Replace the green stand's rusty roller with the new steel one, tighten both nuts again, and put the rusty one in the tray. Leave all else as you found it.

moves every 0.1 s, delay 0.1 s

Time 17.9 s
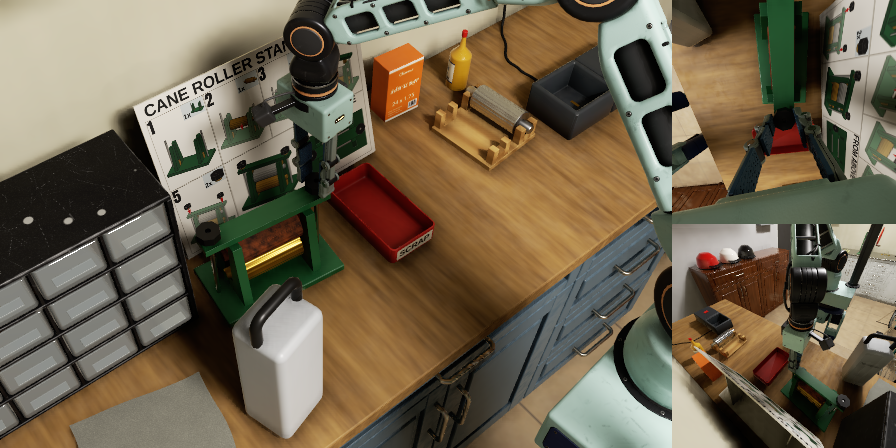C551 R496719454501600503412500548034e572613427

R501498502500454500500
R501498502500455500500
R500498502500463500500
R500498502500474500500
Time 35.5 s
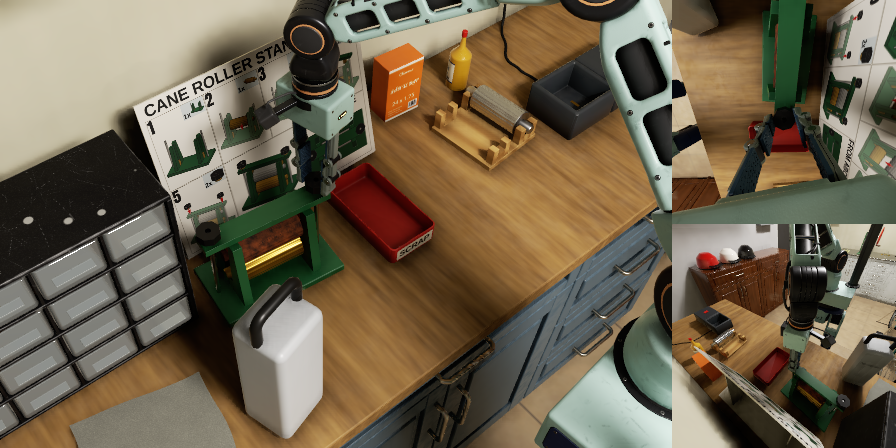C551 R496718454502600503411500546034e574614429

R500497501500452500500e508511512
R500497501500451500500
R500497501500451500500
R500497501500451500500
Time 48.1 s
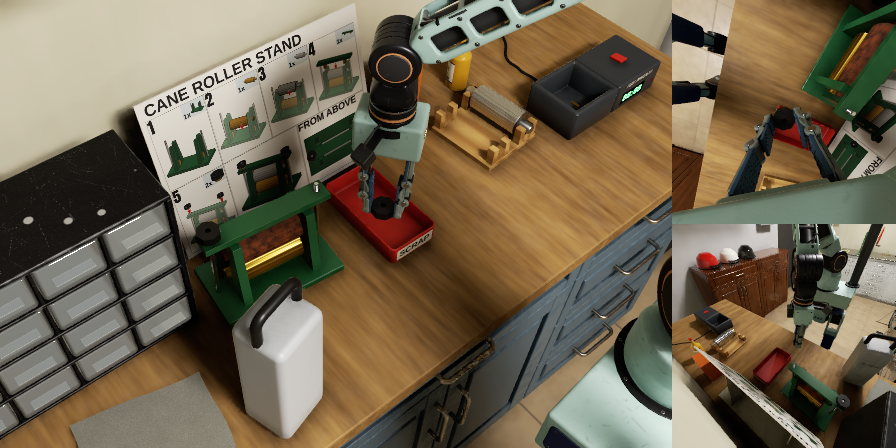C551 R524721442501600503406500534034e592598421

R509512496500517500500
R509512496500517500500
R510512495500518500500
R510512494500518500500e498499497
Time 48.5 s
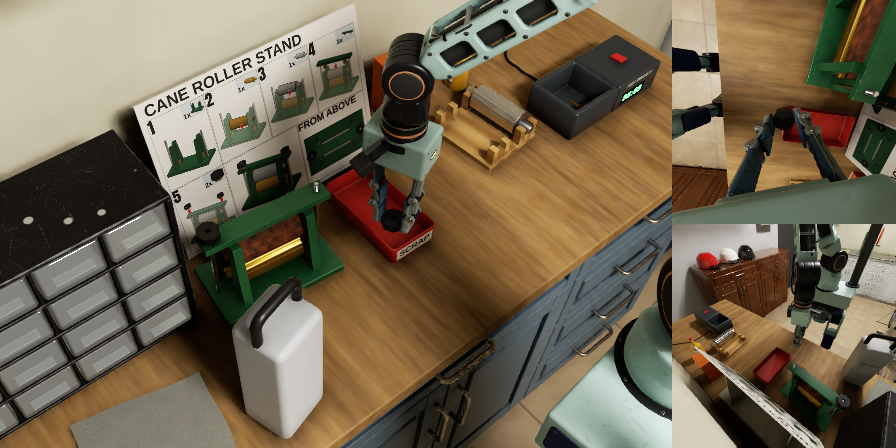C551 R528726440502600503417500555034e591597419

R510511494500518499500e498499498
R510512495500518500500
R509512495500518500500
R509512495500518500500
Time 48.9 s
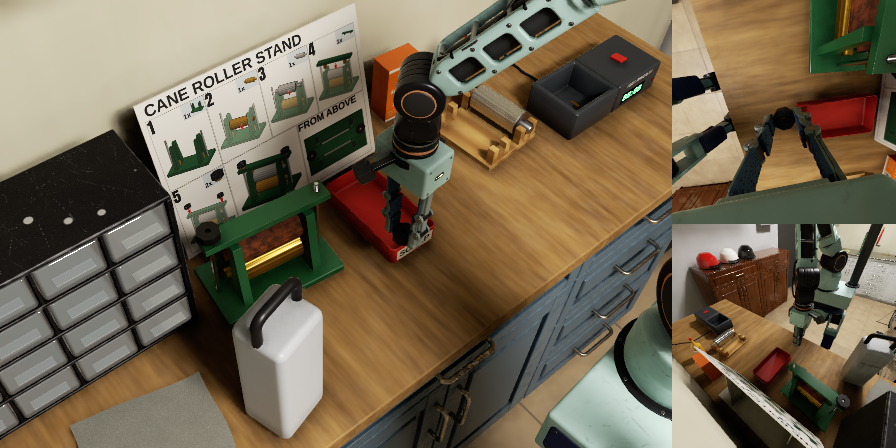C551 R533731437503600502435500576034e590597418

R510512495500518500500
R510512496500518500500
R509512495500518500500
R508513495500518500500
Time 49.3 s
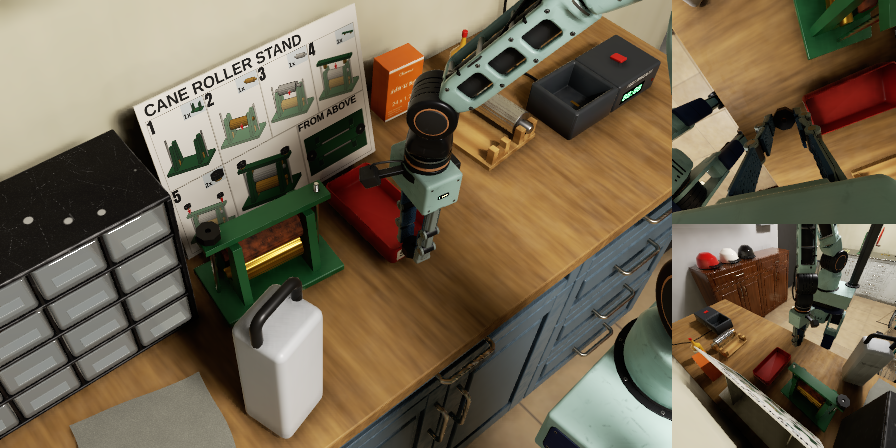C551 R537737435503600501458500591034e587596416

R506514497500518500500
R504515499500518500500
R502516499500518499500
R500516499500517500500
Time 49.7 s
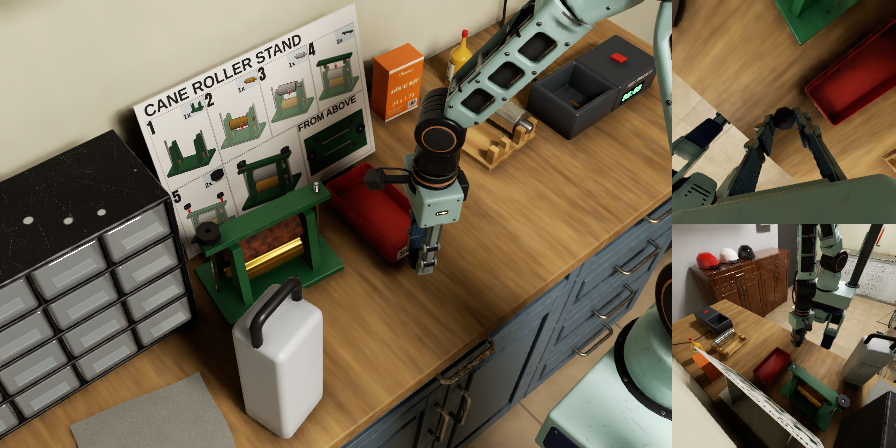C551 R539743433503600500484500599034e582598417

R499516500500516500500
R500516500500515500500
R500514500500510500500
R500511500
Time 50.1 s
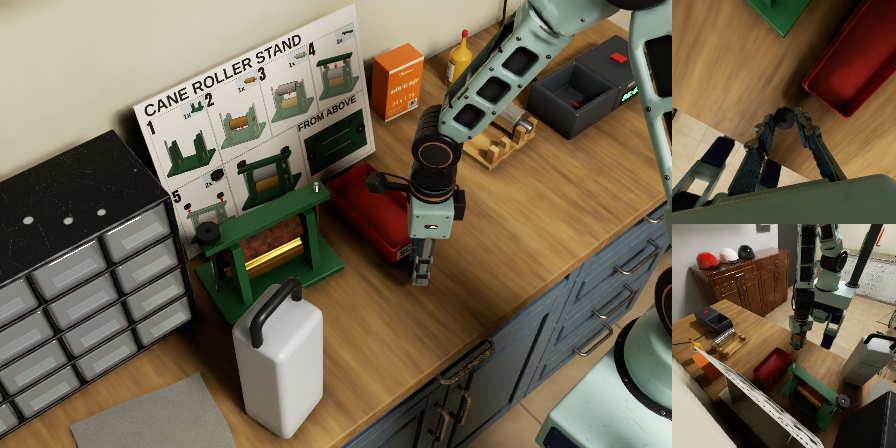C551 R540751432503600499508501600034e576601418

R499509500
R499506501
hold
R500500500
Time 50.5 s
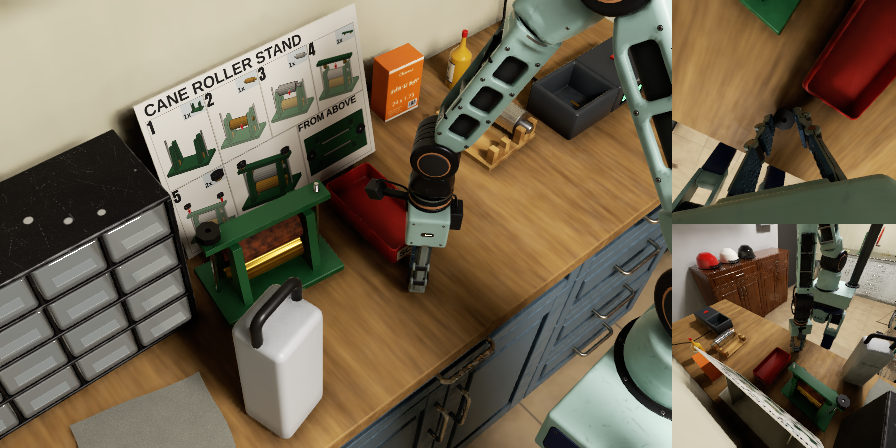C551 R539754432503600499509501600034e574603419

hold
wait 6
R500502500
R500503500
R500503500
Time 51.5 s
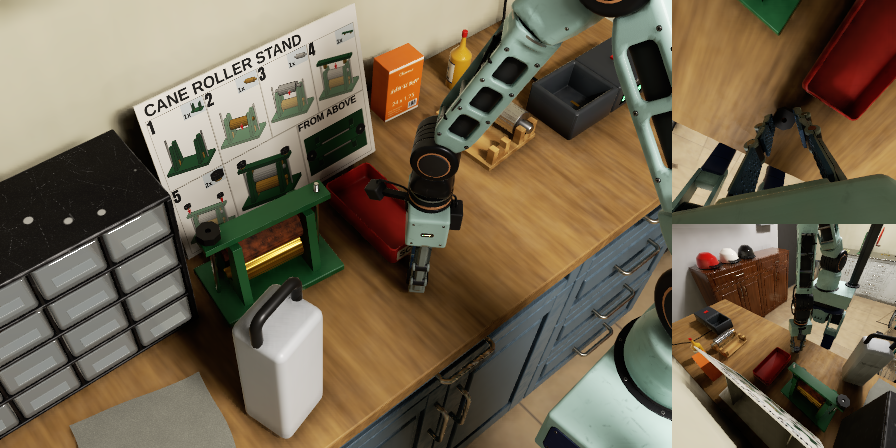C551 R539754432503600499509501600034e574604419

R501504500
R501505500
R500504500
R500503501
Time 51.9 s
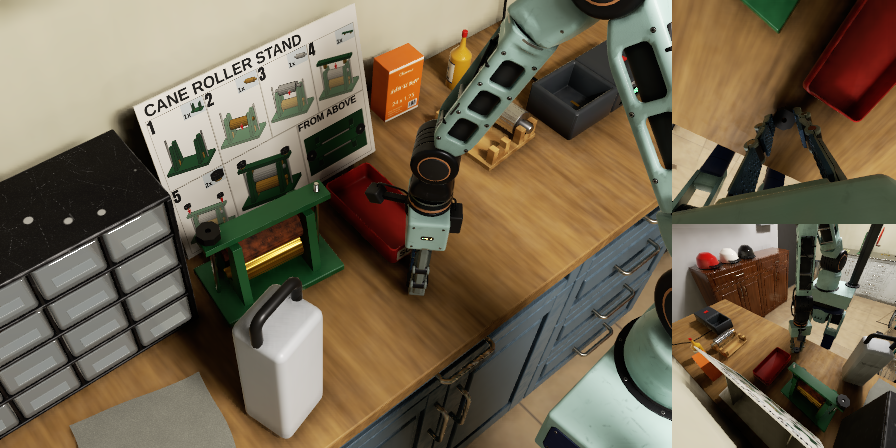C551 R539756432503600499509501600034e573605420

R500502501
R500501500
hold
hold
hold
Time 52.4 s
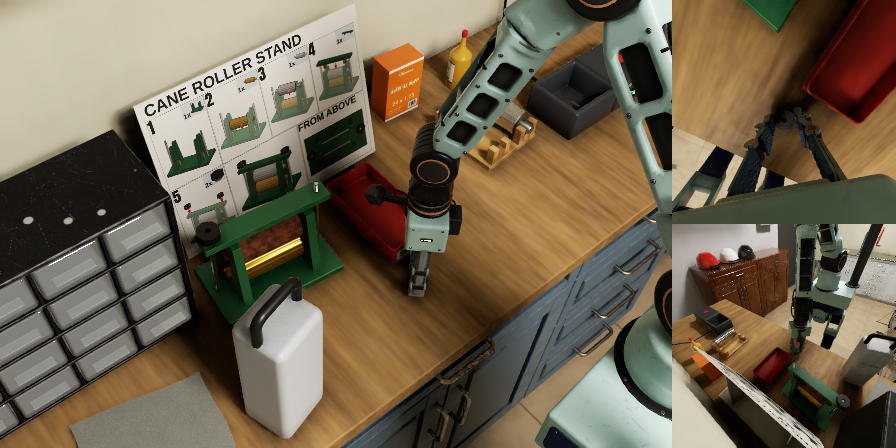C551 R539757432503600499509501600034e572605420

R500502500
R500503500
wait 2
R500503500500500500514
R500503500500500500511
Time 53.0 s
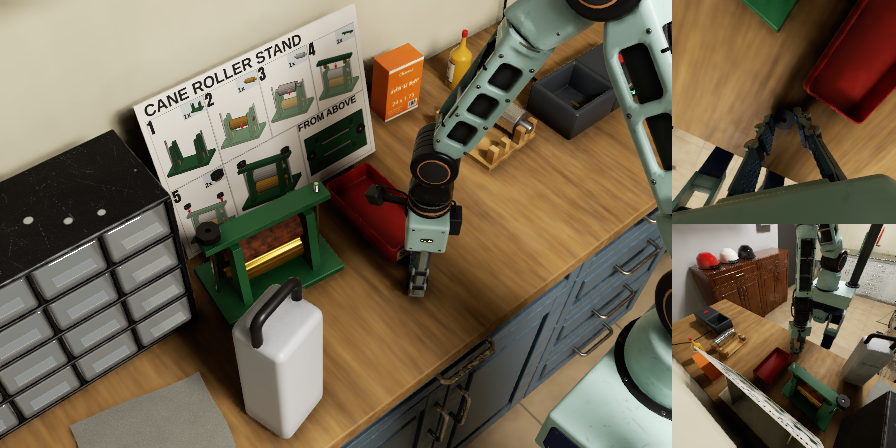C551 R539757432503600499509501600035e572605420

hold
hold
hold
hold
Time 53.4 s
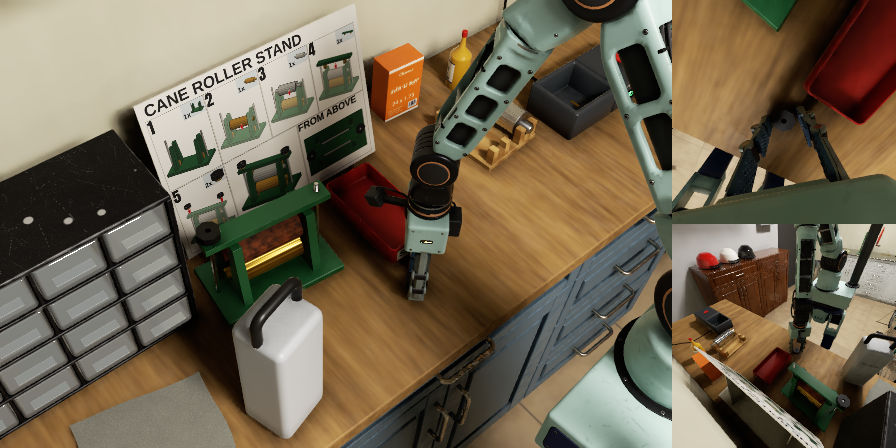C551 R539757432503600499509501600045e572606420

R500497500
R500493500
R500489500
R500486500
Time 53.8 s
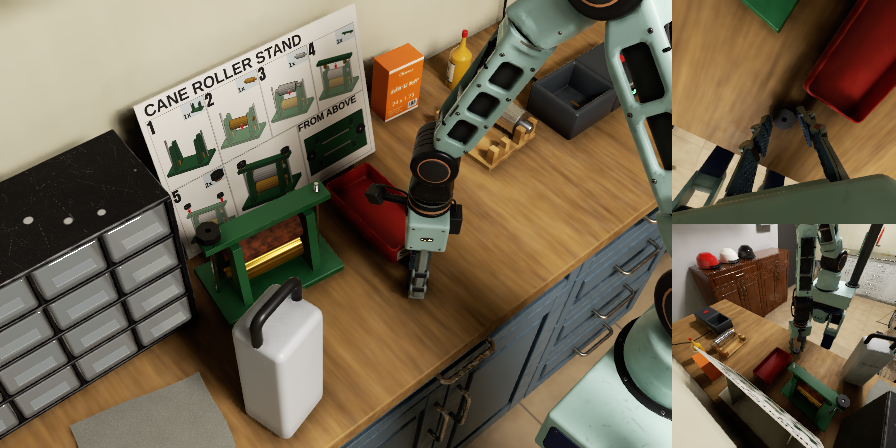C551 R539754432503600499508500600045e573604419

R501483501500501500500
R500480501500503500500
R500479501500509500500
R499479500500515500500
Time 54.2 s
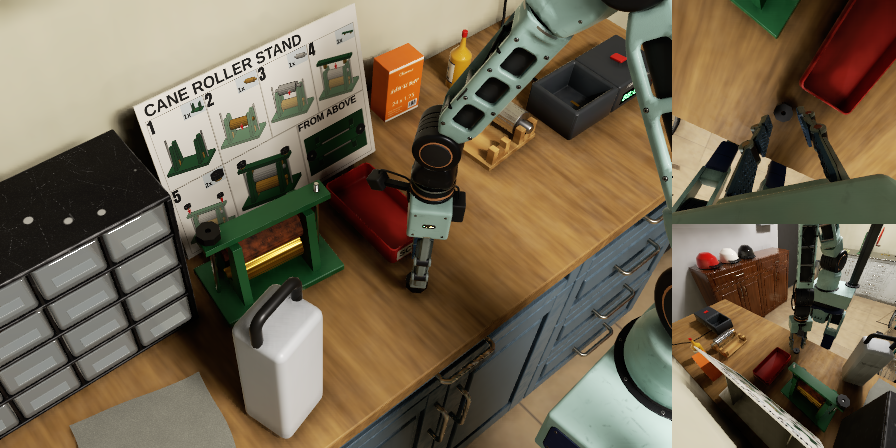C551 R539746433503600499515500599045e578599416

R497479499500517500500
R493480499500518500500
R489482499499518500500
R487484499499518500500
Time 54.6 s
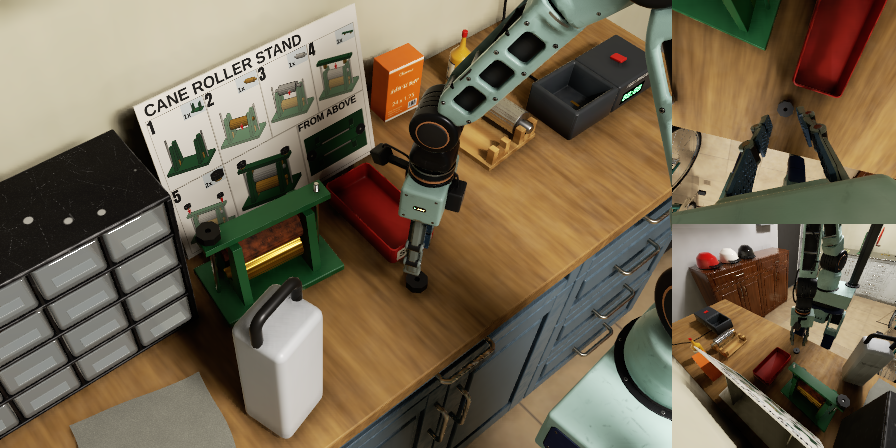C551 R536738431502600499541500591045e580594410

R485486500500518500500
R484487500500518500500
R483487499500518500500
R484487499500518500500e495499494
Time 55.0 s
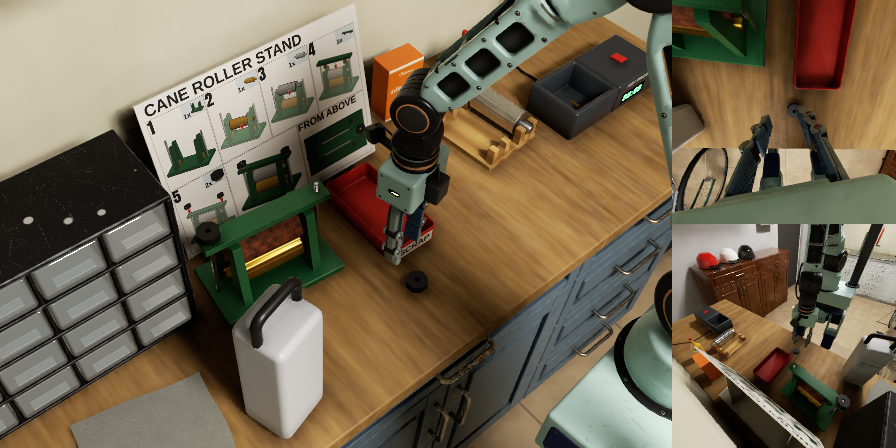C551 R528731431502600498567500575045e577592405

R484487500500518500500e496499495
R483487501500518500500
R482487501500518500500
R482486500500518500500
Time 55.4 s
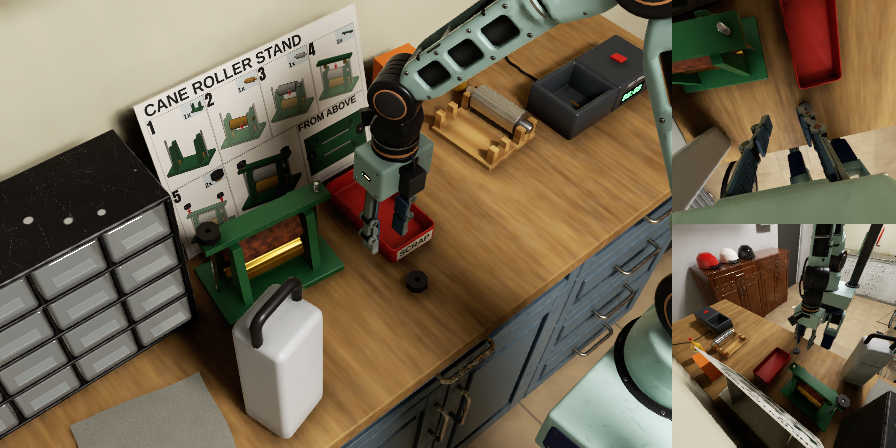C551 R520725430502600497584500554045e575592403

R483487500500518500500
R484487500500518500500
R483487499500518500500
R483486499500518500500
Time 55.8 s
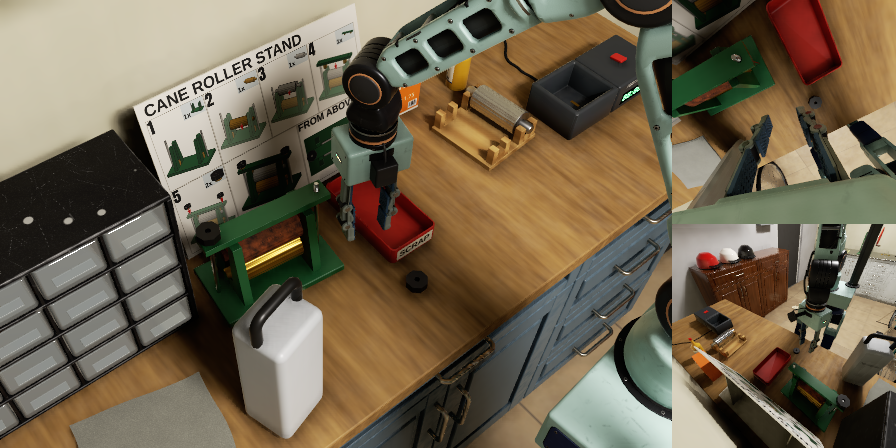C551 R513719430501600497596500529045e572592400

R483487498500518500500
R483487499500518500500
R483487499500518500500
R483487499500518500500
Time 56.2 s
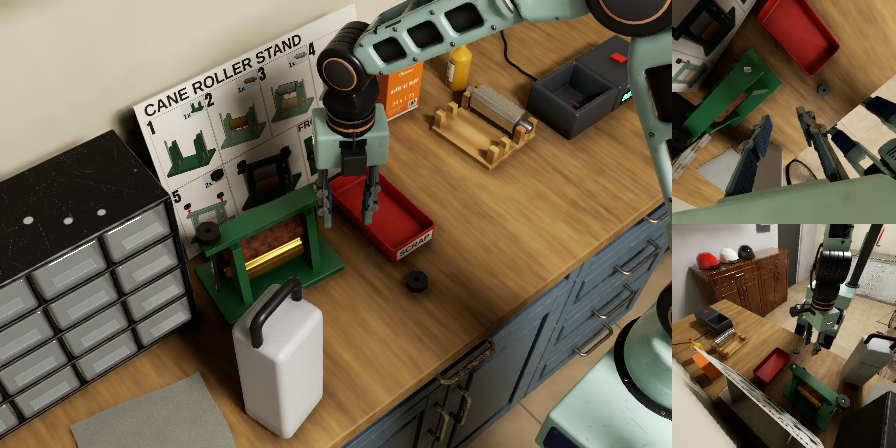C551 R505713429500600497600500501045e569592397

R482488499500518500500
R481490500500518500500
R479493499500518501500
R479496498500518500500
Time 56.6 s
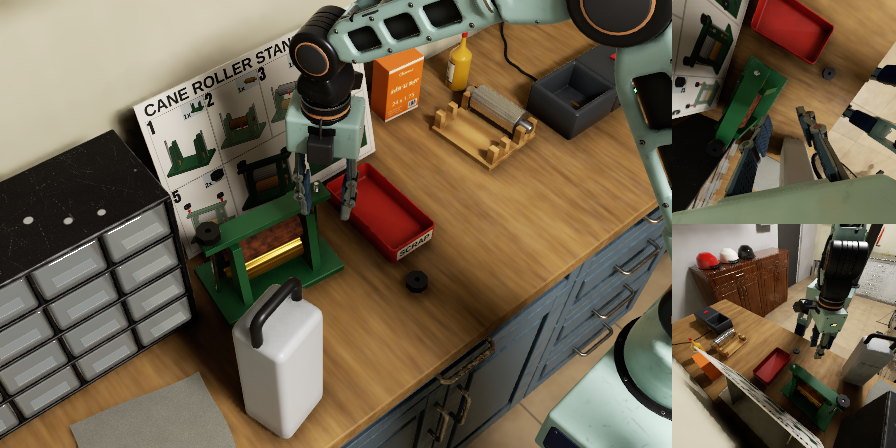C551 R497710429499600497597500477045e564594396

R478498497501518500500
R478500497501518500500
R479500498500518501500
R481500499500518501500
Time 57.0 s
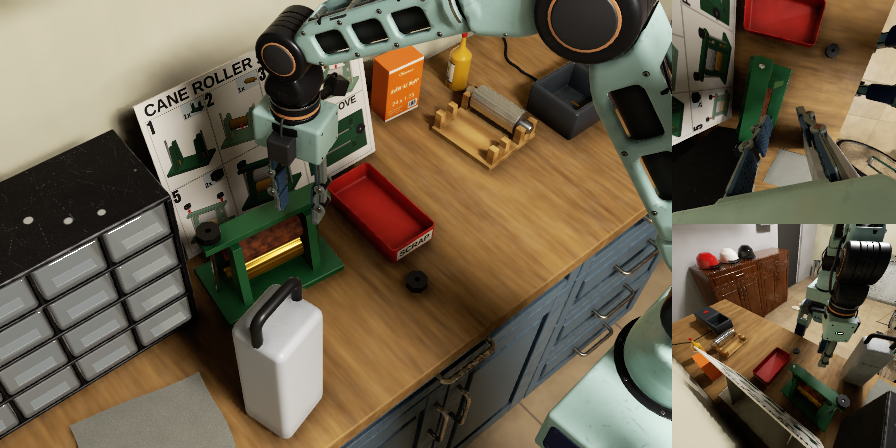C551 R486709428498600497586500448045e557597395

R481500498500517500500
R479499497500518500500
R478499497500518500500
R479500498500518500500
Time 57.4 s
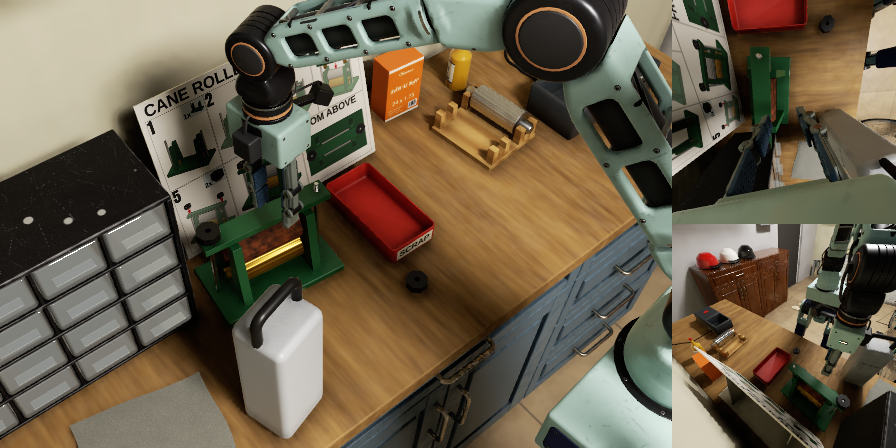C551 R477709427498600498571500430045e551602393

R479500498500518501500
R479500499501518501500
R479500498501518500500
R478500498500518500500
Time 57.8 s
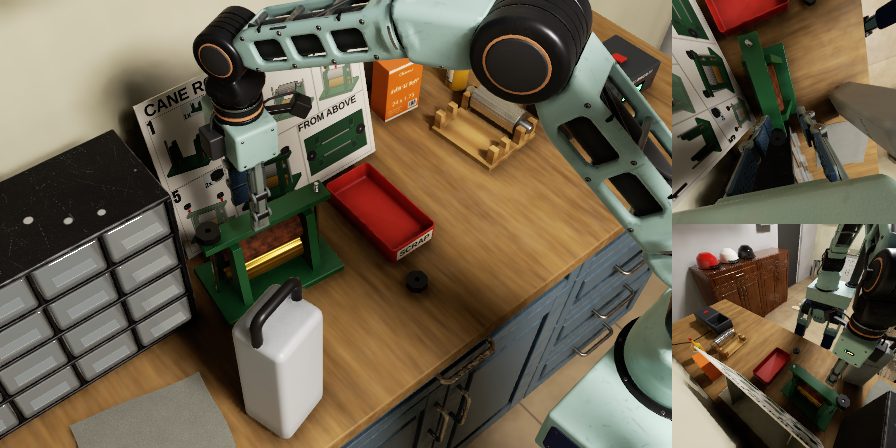C551 R467709427498600499546500411045e544608392

R478500498500518500500
R479501499500517501500
R479501498500516501500
R481502499500514500500
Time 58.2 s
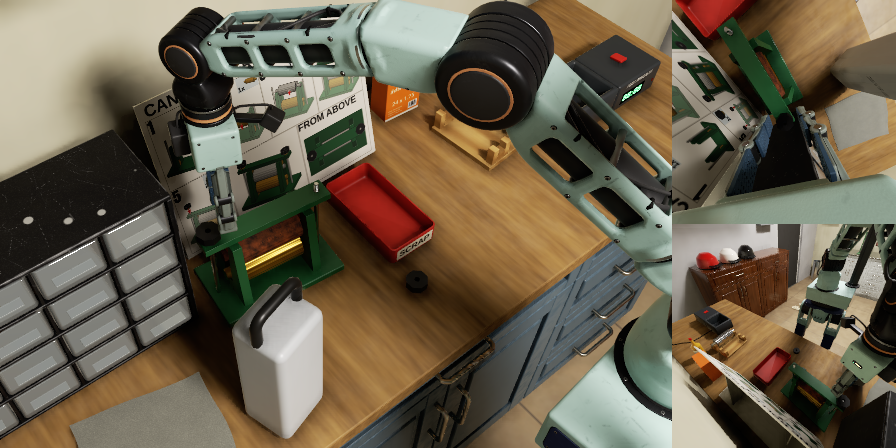C551 R458709427497600499525500403045e537615391

R486506499500508500500
R491509500
R496509501
R499508501
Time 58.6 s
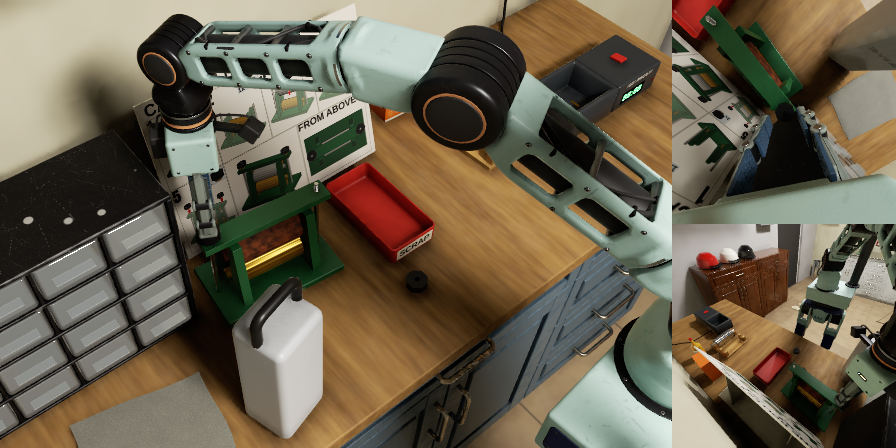C551 R454712427497600499518500402045e534621392

hold
hold
hold
hold
hold
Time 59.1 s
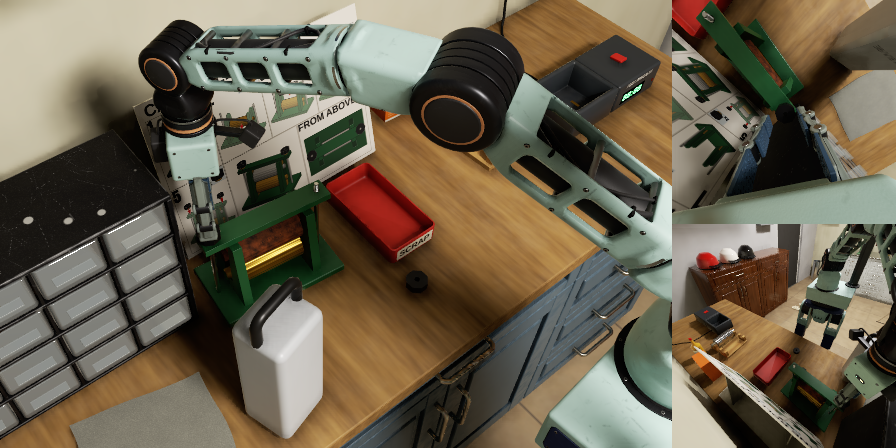C551 R454713427497600499518500402045e534621392

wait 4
R500502499
R500504499
R500507499
R500508500
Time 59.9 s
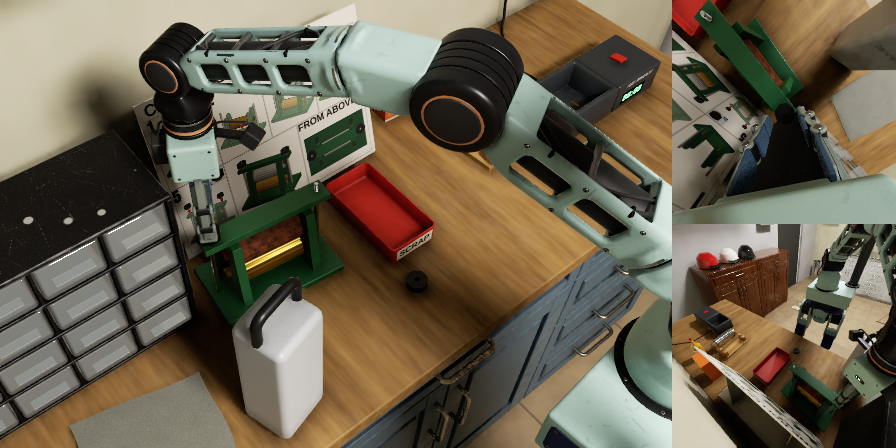C551 R454715427497600499518500402045e533621392

R500509499
R500508499e500502503
R500507499
R500505500
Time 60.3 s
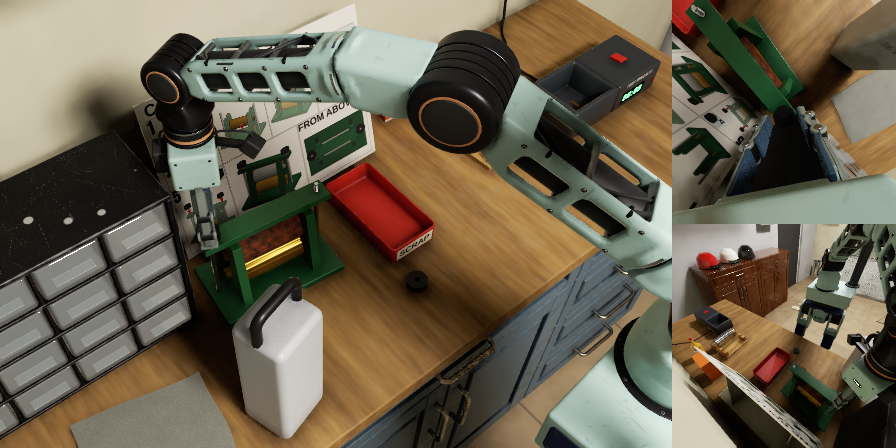C551 R454718427497600499518500402045e533622392

hold
hold
hold
R500500500500501500460
R500500500500501500460
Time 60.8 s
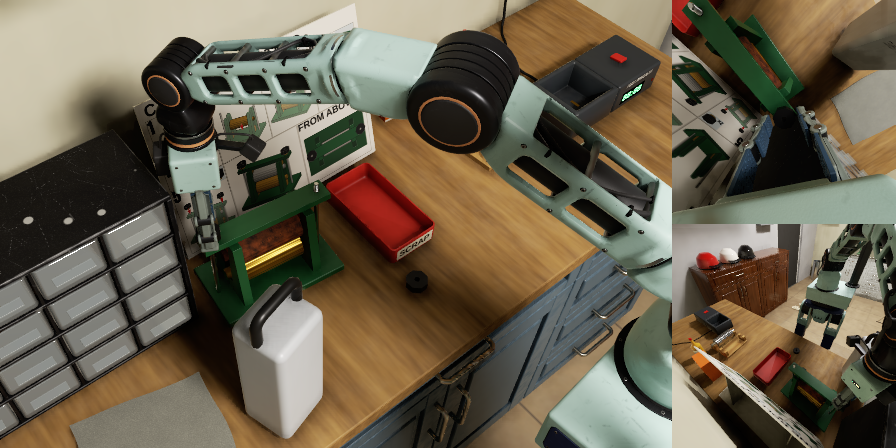C551 R454719427497600499518500402045e533622392

R500500499500500500460
R500500500500500500465
hold
hold
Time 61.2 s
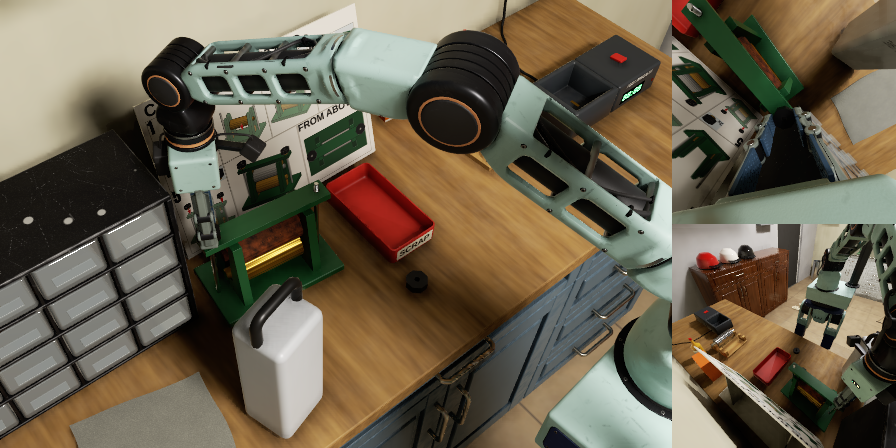C551 R454719426497600499517500401034e533622392

hold
hold
R500500500500490500500
R500500499500479500500
R500500499500468500500
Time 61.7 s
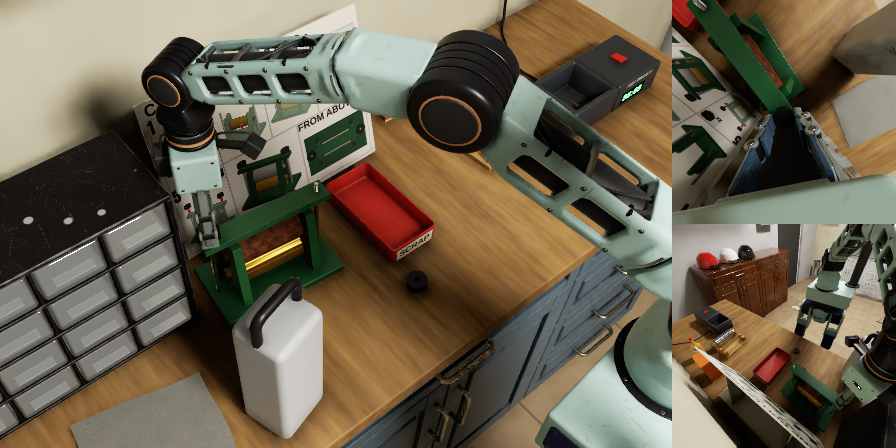C551 R454719426497600499532500405034e533622393

R500500499500459500500
R500500500500455500500
R500500500500454500500
R500500499500454500500
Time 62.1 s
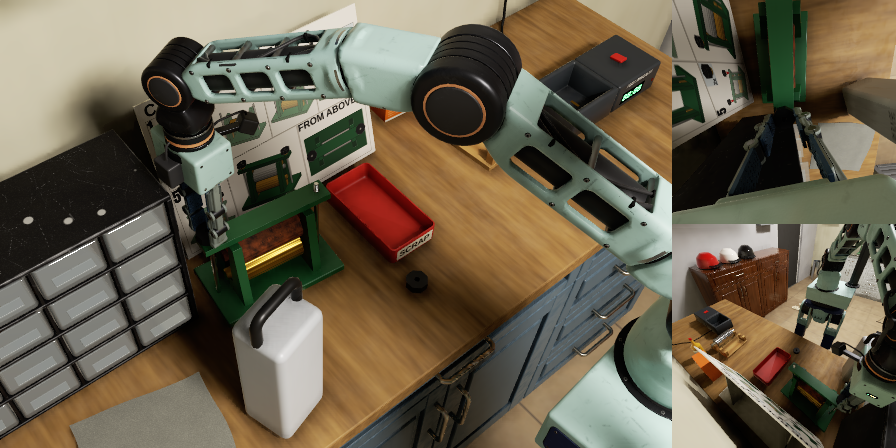C551 R455719425498600497582500443034e534622396

R500500499500454500500
R500500499500454500500
R500500499500454500500
R500500499500454500500
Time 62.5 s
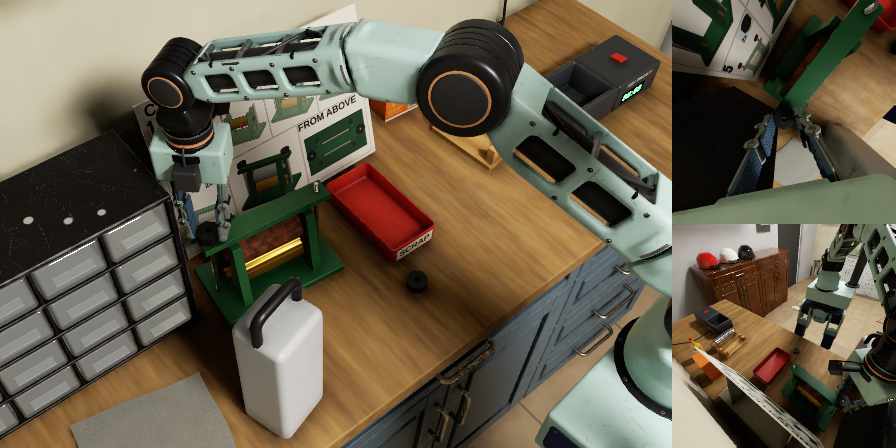C551 R456719425500600497600500508034e536623399

R500500499500454500500e505502512
R500500500500455500500
R500500500499455500500
R500500500499454500500
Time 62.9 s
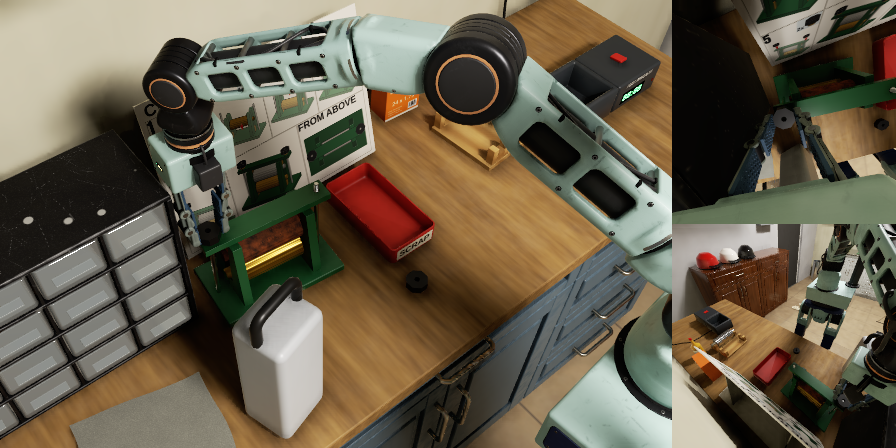C551 R458718425502600498566500575034e538623403

R500500500499454500500
R500500500499454500500
R500500500499454500500
R500500500499454500500
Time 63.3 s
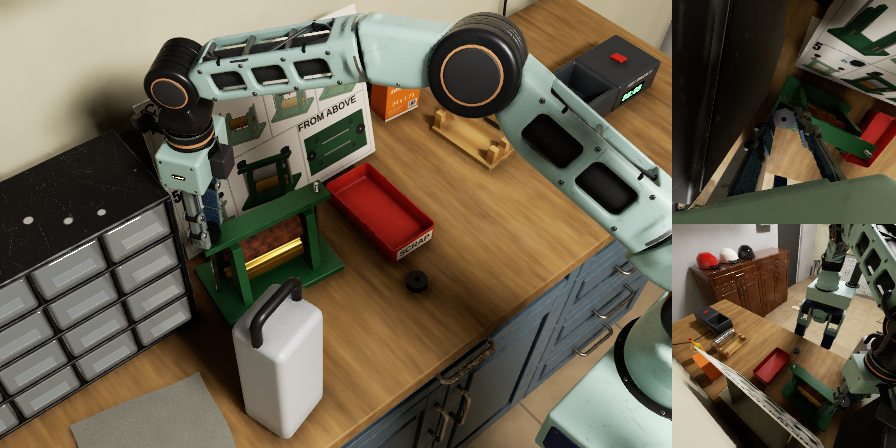C551 R458718427503600500511500599034e539625407

R500500500500455500500
R500500499500455500500
R500500499500454500500
R500500500500454500500
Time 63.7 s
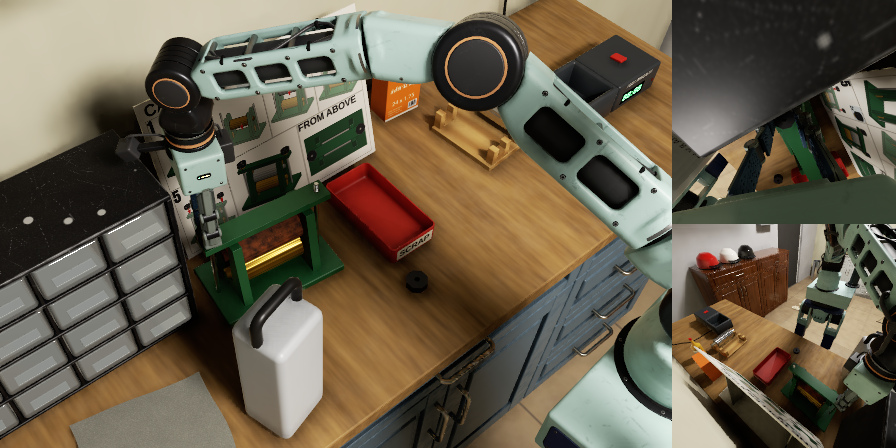C551 R458718428502600502438500579034e540626409

R500500500500454500500
R500500500500454500500
R500500500500454500500e502507509
R500500499500455500500
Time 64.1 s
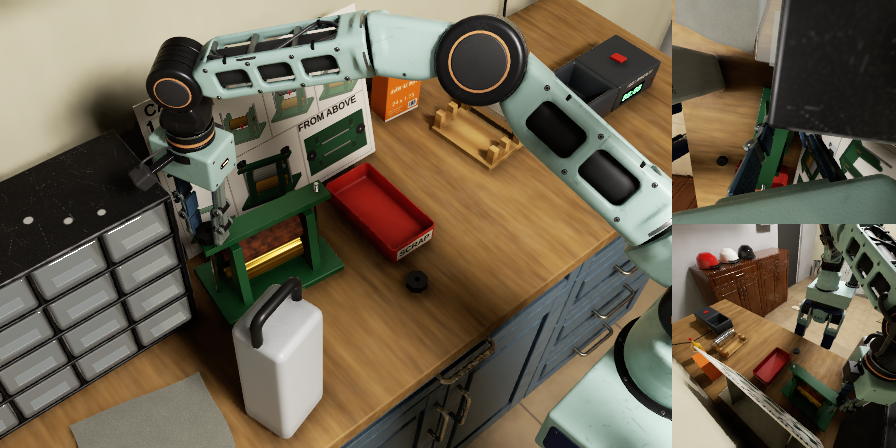C551 R456718429501600503402500522034e541628413

R500500500500454500500
R500500500500454500500
R500500500500454500500
R500500500500455500500
